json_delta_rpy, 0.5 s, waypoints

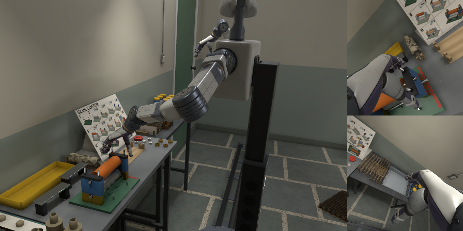R 340 -422 515, 0 0 -100, 100 0 0, 96, tips 15 -12 123, 21 106 124, 4 106 125, -13 107 122, -28 104 102. L 447 420 142, 2 0 -100, -100 -9 -2, 96, tips 15 12 123, 21 -106 124, 4 -107 125, -13 -107 122, -28 -105 102. Base. Camera -241 1412 701, 37 -88 -30, -91 -40 4

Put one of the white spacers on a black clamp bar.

{"right": {"position": {"x": -0.1, "y": -0.1, "z": -0.1}}, "left": {"position": {"x": 12.5, "y": -45.0, "z": 44.3}, "thumb": {"thumb_x": 0.1, "thumb_y": 0.0, "thumb_z": 0.2}, "index": {"index_x": -0.1, "index_y": -0.1, "index_z": 0.0}, "middle": {"middle_x": 0.1, "middle_y": -0.6, "middle_z": -0.2}, "ring": {"ring_x": 0.1, "ring_y": 0.7, "ring_z": 0.1}, "little": {"little_x": 0.2, "little_y": 2.3, "little_z": 1.4}}, "base": {"forward": 0.0, "left": -0.1, "turn_left": 0.0}}
